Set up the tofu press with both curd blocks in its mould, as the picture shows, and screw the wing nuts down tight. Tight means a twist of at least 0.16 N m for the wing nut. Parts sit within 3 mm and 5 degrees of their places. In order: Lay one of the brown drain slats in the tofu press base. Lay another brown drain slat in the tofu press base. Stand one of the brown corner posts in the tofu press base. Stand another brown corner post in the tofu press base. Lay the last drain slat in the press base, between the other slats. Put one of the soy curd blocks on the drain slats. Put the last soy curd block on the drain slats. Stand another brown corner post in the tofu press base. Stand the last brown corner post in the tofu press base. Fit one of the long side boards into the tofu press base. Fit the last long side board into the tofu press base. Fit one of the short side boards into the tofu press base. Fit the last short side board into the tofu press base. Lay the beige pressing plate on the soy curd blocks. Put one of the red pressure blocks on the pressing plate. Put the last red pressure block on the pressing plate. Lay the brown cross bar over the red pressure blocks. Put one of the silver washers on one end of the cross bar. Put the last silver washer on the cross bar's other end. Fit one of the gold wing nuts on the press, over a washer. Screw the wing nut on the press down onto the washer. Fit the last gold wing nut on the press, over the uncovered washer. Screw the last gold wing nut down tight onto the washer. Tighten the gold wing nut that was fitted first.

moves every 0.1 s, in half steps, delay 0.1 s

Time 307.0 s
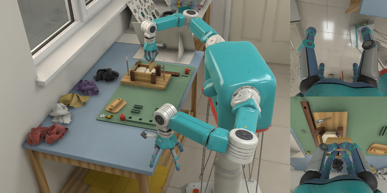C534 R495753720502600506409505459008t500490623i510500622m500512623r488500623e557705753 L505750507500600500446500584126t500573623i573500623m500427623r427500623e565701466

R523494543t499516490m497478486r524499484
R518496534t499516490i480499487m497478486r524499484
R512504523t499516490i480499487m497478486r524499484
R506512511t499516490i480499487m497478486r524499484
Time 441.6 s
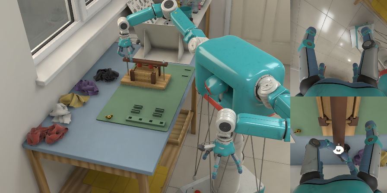C534 R455759745500600500409500458021t500482611i580500620m500517611r420500620e525688749 L558750495500600500416500555126t500573623i573500623m500427623r427500623e629701482

R501496498
hold
hold
hold
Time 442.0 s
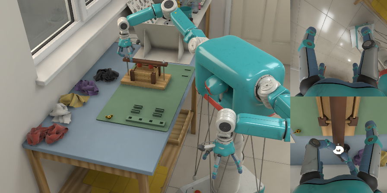C534 R455759745500600500409500459021t500482611i580500620m500517611r420500620e525688749 L558750495500600500416500555126t500573623i573500623m500427623r427500623e629701482

hold
R502498501
hold
R501498503
hold
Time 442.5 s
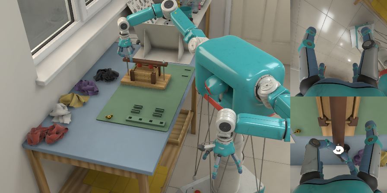C534 R455759745500600500409500458021t500482611i580500620m500517611r420500620e525688749 L558750495500600500416500555126t500573623i573500623m500427623r427500623e629701482

R500502500
R500504500
R502504501
R502504501
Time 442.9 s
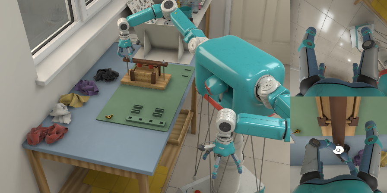C534 R455760745500600500409500458021t500482611i580500620m500517611r420500620e525688749 L558750495500600500416500555126t500573623i573500623m500427623r427500623e629701482

R500502500
R500502500
R501502503
R502504501
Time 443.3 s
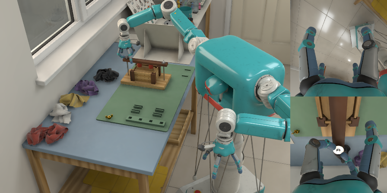C534 R455762745500600500409500458021t500482611i580500620m500517611r420500620e525689749 L558750495500600500416500555126t500573623i573500623m500427623r427500623e629701482

R502504501
R502502501
hold
hold
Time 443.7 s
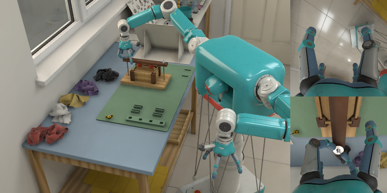C534 R455763745500600500409500458021t500482611i580500620m500517611r420500620e524689749 L558750495500600500416500555126t500573623i573500623m500427623r427500623e629701482

hold
R500500500t500502499m500497499
R500502500t500499500m500499500
Rt500498500m500502500
Rt500497500m500503500
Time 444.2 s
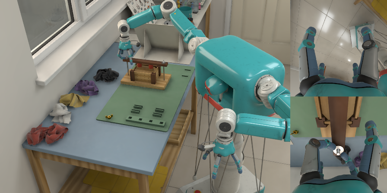C534 R455764745500600500409500458021t500482611i580500620m500516611r420500620e524689749 L558750495500600500416500555126t500573623i573500623m500427623r427500623e629701482

Rt500494500i503500498m500507500r497500498
Ri509500494m500507500r491500495
Ri511500493r488500492
Ri509500494r488500492
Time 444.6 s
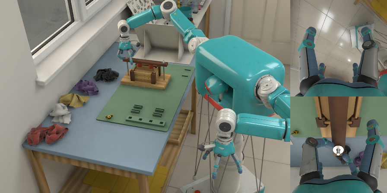C534 R455764745500600500409500458034t500476611i587500615m500523611r413500616e524689749 L558750495500600500416500555126t500573623i573500623m500427623r427500623e629701482

Ri507500495r492500494
Ri506500496r495500496
R502494501
R503482499i503500498
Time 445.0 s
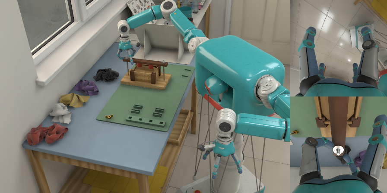C534 R455763745500600500409500459036t500475611i595500610m500524611r405500610e524689749 L558750495500600500416500555126t500573623i573500623m500427623r427500623e629701482

R501470498r499500499
R500464500
R502464501
R503464499
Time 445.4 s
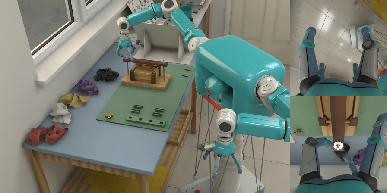C534 R455757745500600500409500458036t500475611i596500609m500525611r404500609e525687748 L558750495500600500416500555126t500573623i573500623m500427623r427500623e629701482

R503464499
R502476501
hold
hold
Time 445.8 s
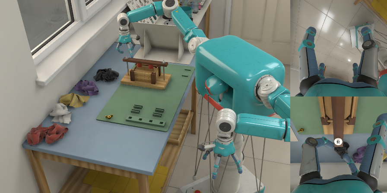C534 R455752745500600500409500458036t500475611i596500609m500525611r404500609e526685748 L558750495500600500416500555126t500573623i573500623m500427623r427500623e629701482

hold
Rt500500501
Rt500494505i497500502m500506505r503500502
Rt500482512i490500508m500521513r510500508
Rt500464513i483500511m500533513r518500512
Rt500463508i482500510m500538507r520500512
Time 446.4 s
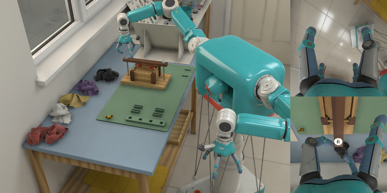C534 R455753745500600500409500458059t500464620i589500615m500536620r409500613e526685748 L558750495500600500416500555126t500573623i573500623m500427623r427500623e629701482

Rt500473501i487500506
Rt500484498i494500502m500518498
Ri499500499
Rt500496499i502500498
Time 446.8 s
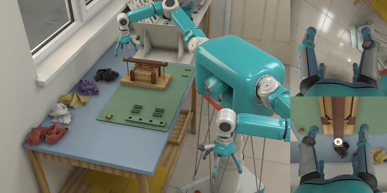C534 R455753745500600500409500458126t500429624i570500626m500570624r426500623e526685748 L558750495500600500416500555126t500573623i573500623m500427623r427500623e629701482

R501496503t500504499i499500497m500496499r505500500
R505498513t500512500i492500497m500488500r513500500
R510500528m500488500r512500500
R516502544502498501500t500510500i495500498m500489500r511500500
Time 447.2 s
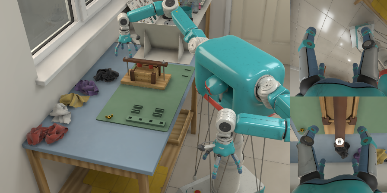C534 R456753748500600500409500458111t500437624i561500624m500562623r438500623e527685748 L558750495500600500416500555126t500573623i573500623m500427623r427500623e629701482

R520504554500494500500t500507500i492500499m500489500r511500500
R522504560500490500500t500506500i490500500m500489500r511500500
R524504565500486500500t500505500i490500500m500489500r511500500
R525512568500484500500t500506500i489500500m500489500r511500500
